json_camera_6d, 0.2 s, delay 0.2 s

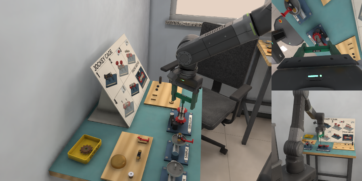R 186 44 878, 0 85 53, -73 -36 58, 75. Base. Camera 635, 1 -85 -53
{"arm": {"position": [0.186, 0.044, 0.878], "rotation": [-0.678, 0.386, -0.625, -0.735, -0.356, 0.577], "gripper": 0.075}, "base": [0.000, 0.000, 0.000]}

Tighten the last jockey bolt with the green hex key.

{"arm": {"position": [0.186, 0.040, 0.876], "rotation": [-0.932, 0.191, -0.309, -0.363, -0.490, 0.792], "gripper": 0.065}, "base": [0.000, 0.000, 0.000]}
